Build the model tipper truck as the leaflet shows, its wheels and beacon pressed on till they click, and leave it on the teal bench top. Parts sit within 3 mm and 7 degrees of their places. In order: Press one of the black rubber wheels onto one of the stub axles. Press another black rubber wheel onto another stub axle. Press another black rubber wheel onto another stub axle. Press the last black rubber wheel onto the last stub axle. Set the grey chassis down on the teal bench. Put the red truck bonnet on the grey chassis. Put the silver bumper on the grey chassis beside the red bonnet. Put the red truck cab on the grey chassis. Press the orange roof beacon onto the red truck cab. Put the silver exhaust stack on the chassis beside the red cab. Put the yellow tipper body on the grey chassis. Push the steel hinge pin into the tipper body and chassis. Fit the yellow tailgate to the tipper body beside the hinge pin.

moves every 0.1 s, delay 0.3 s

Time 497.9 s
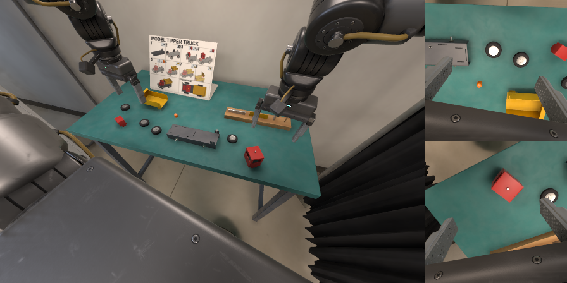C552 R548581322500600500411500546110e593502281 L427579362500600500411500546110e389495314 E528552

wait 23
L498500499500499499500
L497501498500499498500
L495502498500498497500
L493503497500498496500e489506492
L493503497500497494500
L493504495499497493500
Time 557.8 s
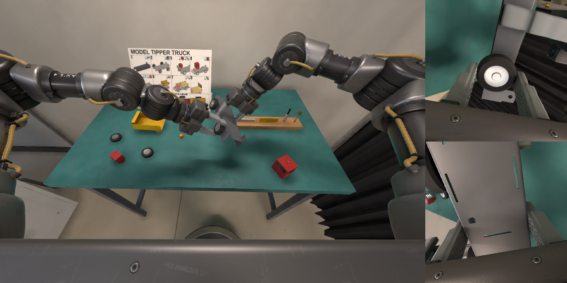C553 R513600355444583492582556512070e603543324 L509592337581557510557418508049e392538318 E500552

hold
hold
hold
L502501500
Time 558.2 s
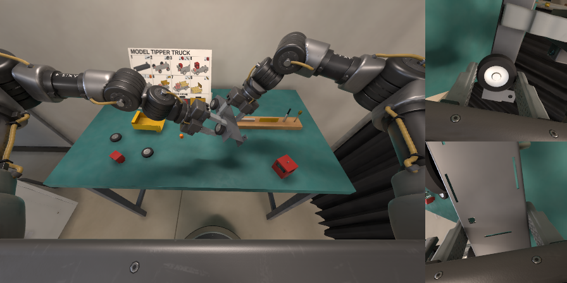C553 R514600355444583492582556513070e603543324 L510593337581557510557418508049e393539318 E500552

L500500499499501501500
L498498499
L497498499
L497498499
L496498499
L497498500
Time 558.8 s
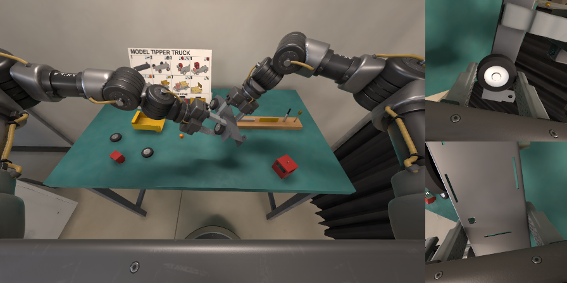C553 R513600355444582492581557512070e603544324 L509592336581558509557418508049e392538318 E500552

L497498500
hold
hold
hold
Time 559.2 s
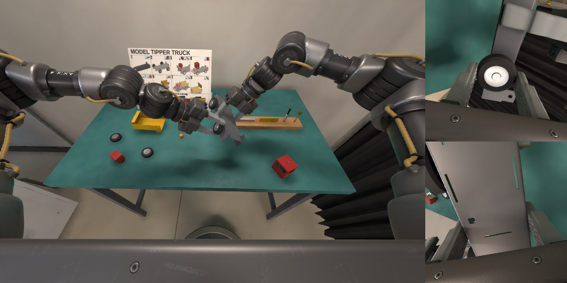C552 R512599355443582492581557511070e603543324 L508592336581558509557419508049e391537318 E500552

L500500500500500499527
L501501500
hold
hold
hold
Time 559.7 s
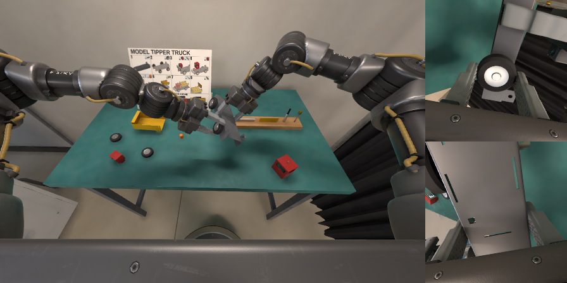C552 R513600355444582492581557511070e603543324 L508592336581558508557418508057e391538318 E500552

hold
hold
L495496499500499500506
L489492497
L481486496
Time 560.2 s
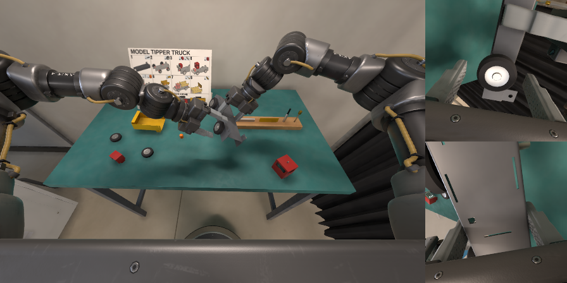C552 R513600355443582492581557512070e603544324 L508592337581557509557418508076e391538318 E500552

L476483496
L468481497500501502500
L462484497500501504500
L458496499499500509500e477481477
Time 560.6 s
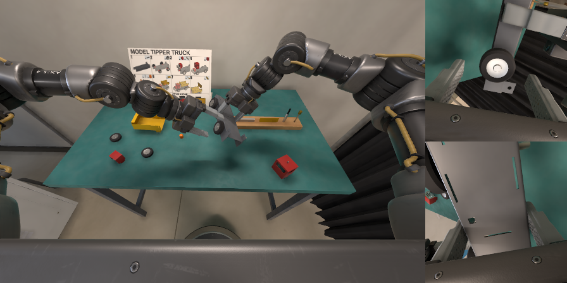C552 R513600355443582492581557512070e603544324 L502587335581557510557418509082e385535313 E500552

L457510499498500513500
L459519500498500517500
R501499500499501500500 L461522501498500518500
R500499499496505500500 L462523502498500518500
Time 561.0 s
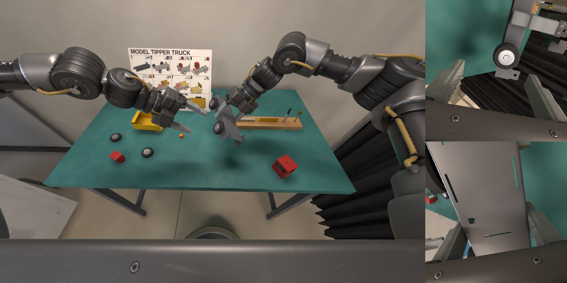C552 R513599355444582492581557512070e603544324 L486585335575566509565425509082e376529305 E500552

R500499499493511499500 L462523502498500518500
R500500499488518498500e500501500 L460523502498500518500e505485499
R500499499485522498500 L460522501498500518500
R500499500482526498500 L460522502498500518500
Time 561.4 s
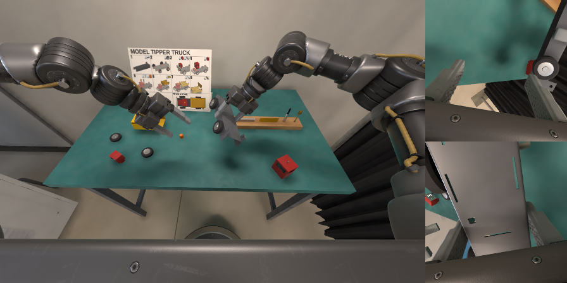C553 R513599354443582492582557503070e603544324 L470594335558582507581442511082e375525302 E500552

R500499500481528498500 L460522502498500518500
R500500500479529498500 L460521503498500518500
R500499500479529497500 L461520503498500518500
R500499499479529497500 L463519502498500517500
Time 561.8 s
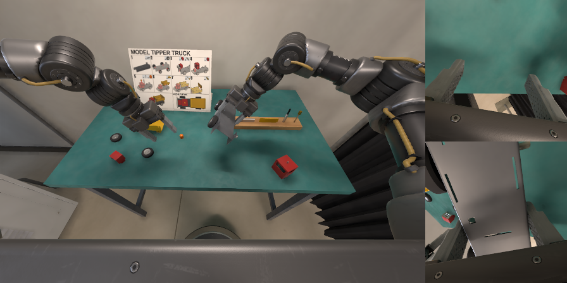C552 R513600355443582492578550462070e603546324 L454603336537593504592463512082e377521302 E500552

R501499499480529497500 L466518501499499516500e512494507
R501499499480530497500 L470517501499500514500
R500499500480529497500e500503501 L476516502499500512500
R500499500480529498500e501496499 L482517501499500509500e509504508
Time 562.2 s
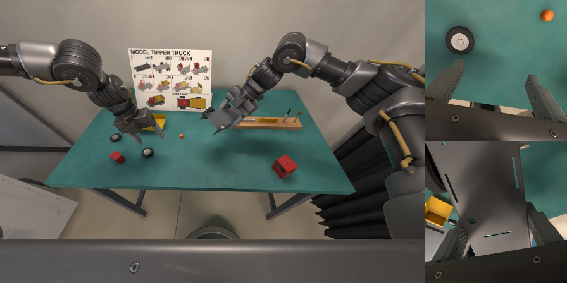C553 R513600354443582491555530422070e602549325 L439611337515599501598485514082e380520305 E500552

R500500500480529498500 L487518500499500507500
R500498500480530498500 L491517499500500504500
R500501499479530497500e499503501 L495518498500500502500
R500499500479529497500e500494500 L498516500
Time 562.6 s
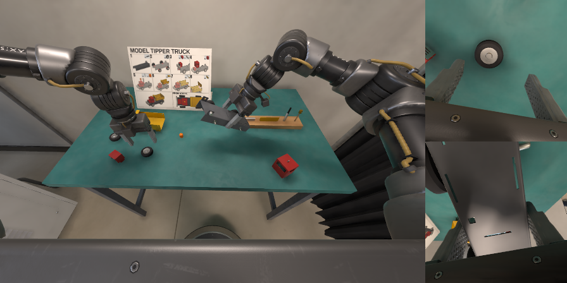C553 R513599355443582492519504402070e602548325 L431617337502600500599498514082e384520307 E500552

R500499500480529497500 L499515500e499515505
R500500500480529497500 L499514499
R500498500480530498500 L499512499e497515503
R500500499480529498500e502499500 L500511499
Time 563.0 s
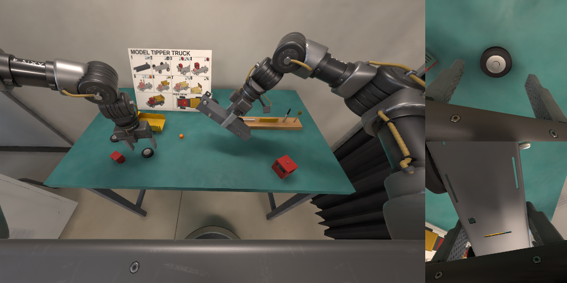C553 R513600355443582492478475406070e602548325 L430624337500600500599500514082e384525310 E500552

R500499499480530497500 L500510500e500511502
R500498499480529497500e500498500 L500508500
R500500499480529497500 L500509499
R500497501481527498500 L500506500
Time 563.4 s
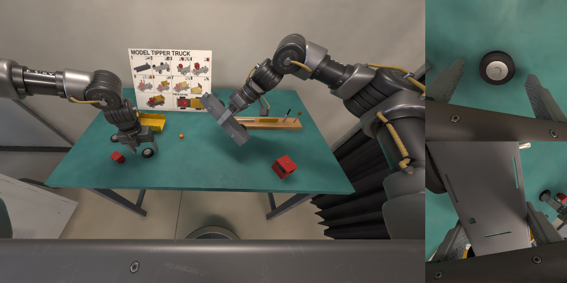C552 R513601355443582492443454432070e602550325 L430630337500600500599500513082e383530311 E500552

R501499500483524498500e500500500 L500507499
R501499500487519499500e503494499 L500505500
R500499500490515499500 L501504500e502503502
hold
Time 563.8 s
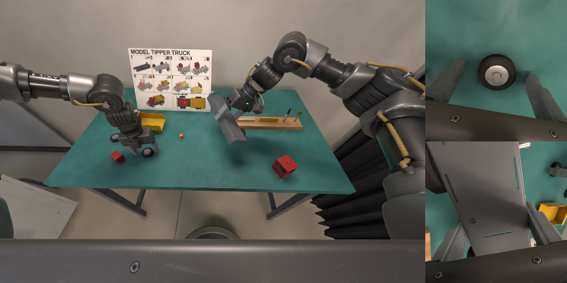C553 R513600355443582492422443472070e602550325 L430632337500600500599500514082e383532311 E500552

R500500499498503499500
L500498501
R500499499500500500500
hold
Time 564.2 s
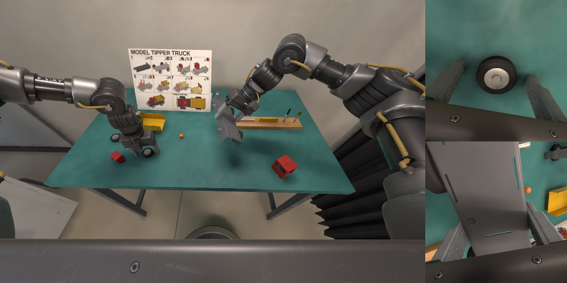C553 R513600355443582492419443488070e602550325 L430633337500600500599500514082e384533312 E500552

L500500500500500501460
L500500500500500501460
L500500500500500500460
L500500499500500500460
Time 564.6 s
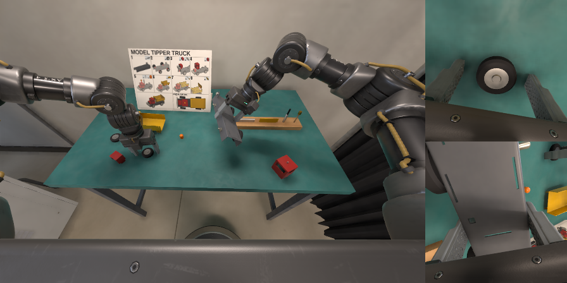C552 R513600355443582492419443488070e602550325 L430634337500600500599500514078e384533312 E500552

L500500499500500500460
L500500499500500500490
L500500500500500500490
L500500500500500500490
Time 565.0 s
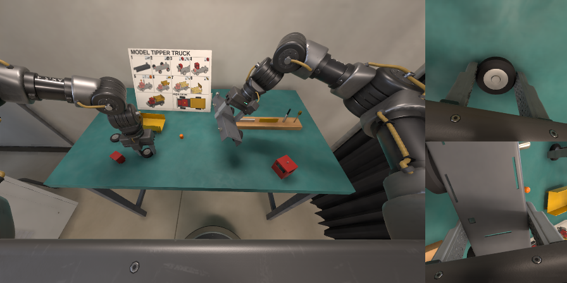C552 R513600355443582492419443488070e602550325 L430634337499600500599501514049e384533312 E500552

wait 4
L500491499
L501482500
L501471501
L503464502500500499500
L511459506501500495500
L520459511501500490500
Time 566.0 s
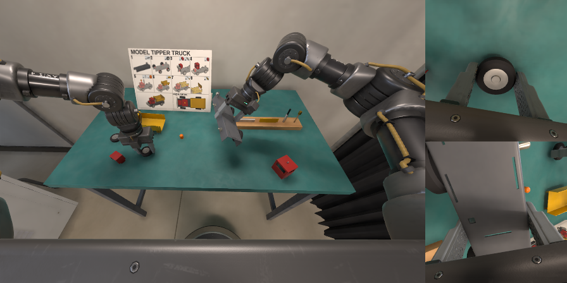C553 R513600355443582492419443488070e602550325 L430628337499600500599501514049e384529311 E500552

L529464517502500486500
L535469520502500482500
L537472521503500481500e495500495
Re502496500 L537473521503500480500
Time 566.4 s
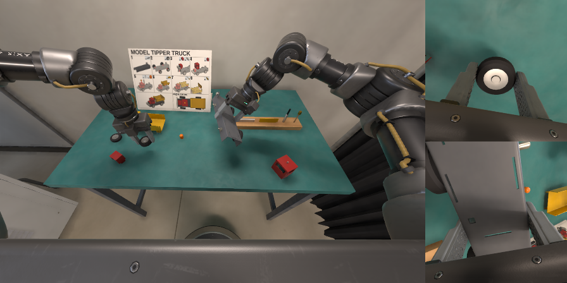C552 R513600355443582492419443488070e602550325 L437612341511599502598489513049e382523307 E500552

L538472521503500480500
L539472520503500480500
L539472520503500480500
L538473520503500480500
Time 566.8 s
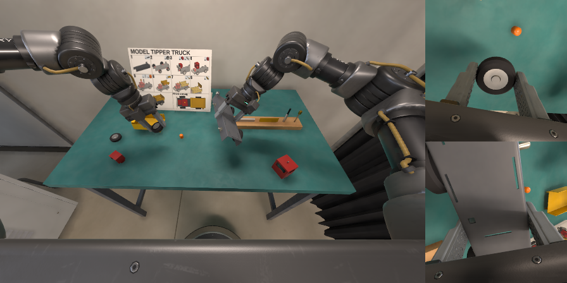C553 R513599355443582492419442488070e602549325 L452601350536593505592463513049e380523306 E500552

L537472520503500480500
L537472519503500480500e502512506
L537473518503500481500
L536474518503500482500
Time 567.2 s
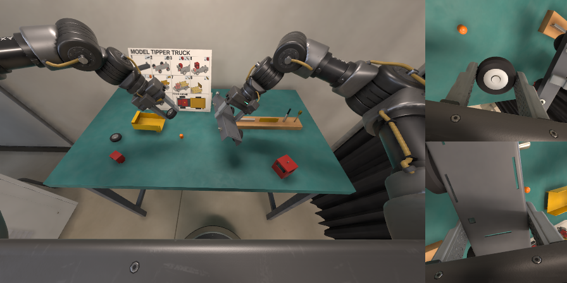C553 R513600355443582492419443488070e602549325 L467589358560580509579440510049e380528307 E500552

R501500500 L533481515503500485500
L530488513502500488500
L525498508501500493500
L519504504
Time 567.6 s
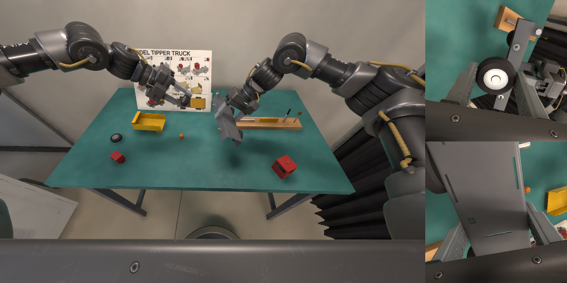C552 R513600355443582492419443488070e602549325 L481580365577563511563423508049e382533311 E500552

L511505501
hold
hold
hold
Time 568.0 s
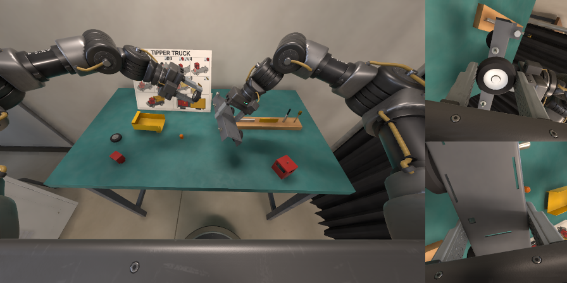C553 R513600355443582492419443488070e602549325 L489580367580558511558419507049e386536314 E500552

hold
L502502500
L505504501
L508507502
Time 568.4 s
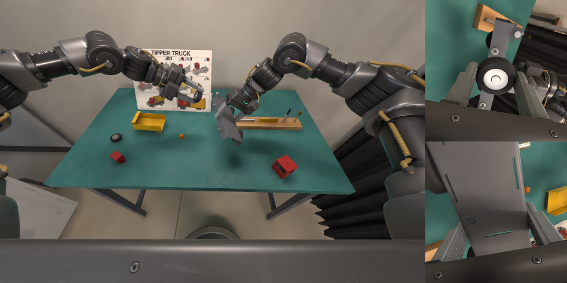C552 R513600355443582492419443488070e602549325 L489581367580558512558419507049e386537314 E500552

L509508502500500499500
L510509502
L510508503
L510508502500499500500
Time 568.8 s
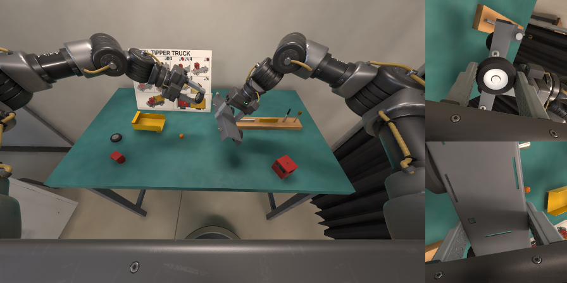C552 R513600355443582492419443488070e602549325 L491583368580558511558419507049e388538316 E500552

L510508502
L511508501
L511507502
L510507501
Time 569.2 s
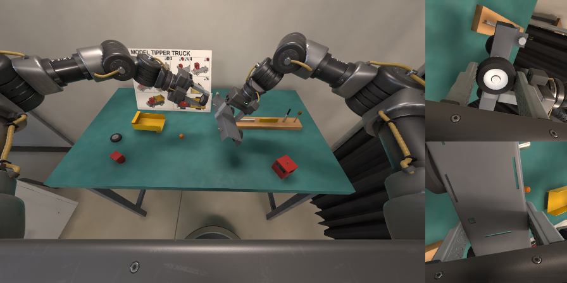C553 R513600355443582492419443488070e602549325 L495587369581558512557418507049e391541318 E500552

L510506500
L507505500
L505503501
L503502501
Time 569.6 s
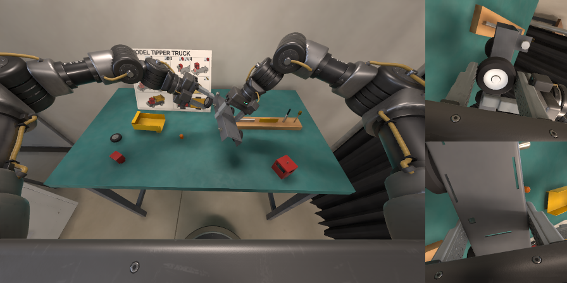C553 R513600355443582492419443488070e602549325 L500590370581558512557419507049e395542320 E500552

hold
hold
hold
L500499499499500500500
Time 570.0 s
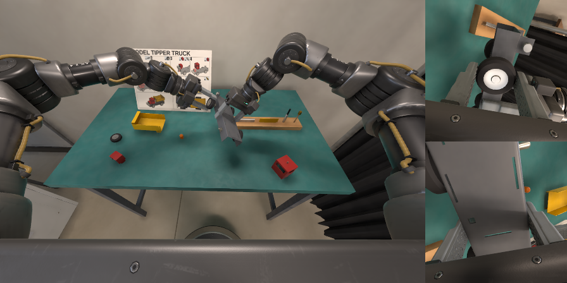C553 R513600355443582492419443488070e602549325 L501591370581558512557418507049e396543321 E500552

L501499499499501500500
L502499500
L502500500
Le502496500
L500501500
L501500500
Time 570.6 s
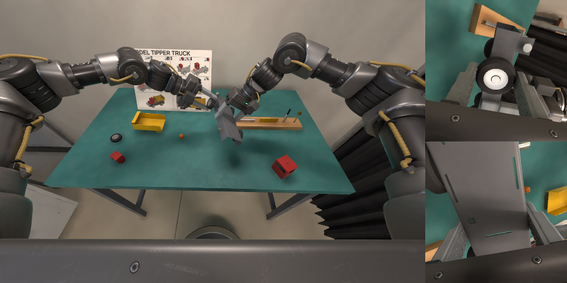C553 R513600355443582492419443488070e602549325 L502591370581558511558419508049e397543321 E500552

hold
L502501499
hold
L503501499
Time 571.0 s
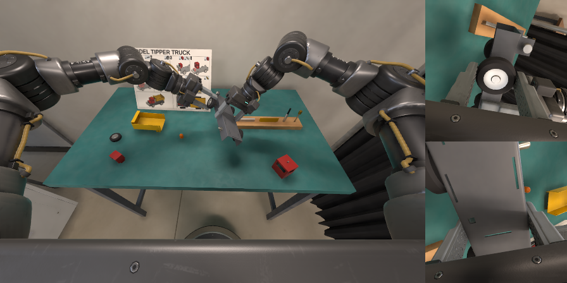C553 R513599355443582492419443488070e602549325 L502590370581558511558419508049e397541321 E500552

L503501500
L503501500
L503501500
L503501500
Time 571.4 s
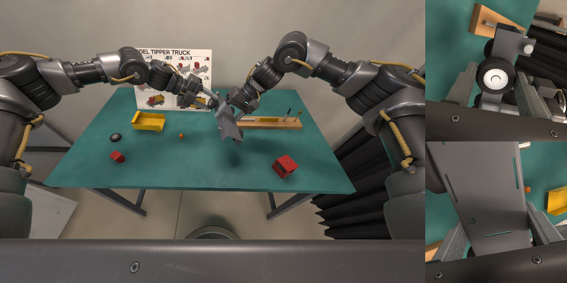C553 R513599355443582492419443488070e603549325 L503591370581558511558419508049e398542322 E500552

L503501500
L503501500
L503501500
R499499499500500500500 L504502500
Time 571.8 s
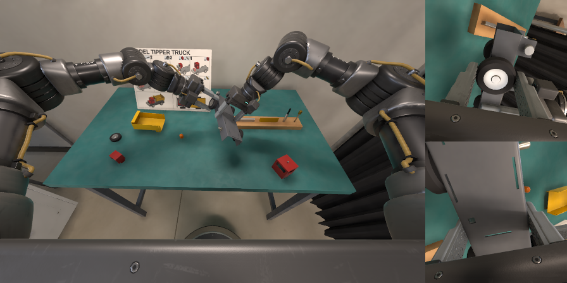C553 R513599355443582492419443488070e603549325 L504591371581558511558419508049e399542322 E500552

L504503500
L505503500
L505503500
L506504500
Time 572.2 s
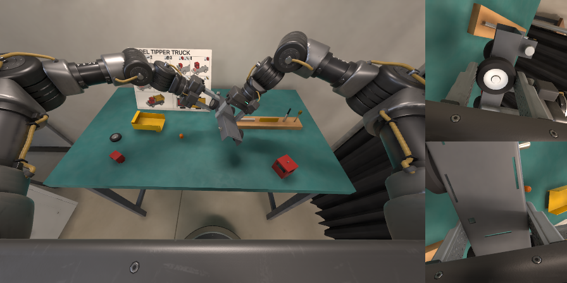C553 R513600355443582492419443489070e603549325 L505592371581558511557419508049e399543322 E500552

L506504500
hold
L505503499
hold
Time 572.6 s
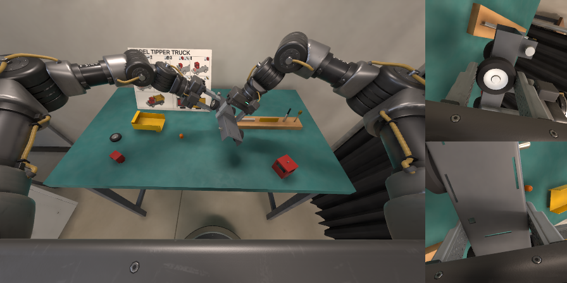C553 R514600355444582493418443491070e603549324 L505593371581558511557418508049e400543323 E500552

hold
L502501498
L501500498
L499499498
L498498498
L497498498
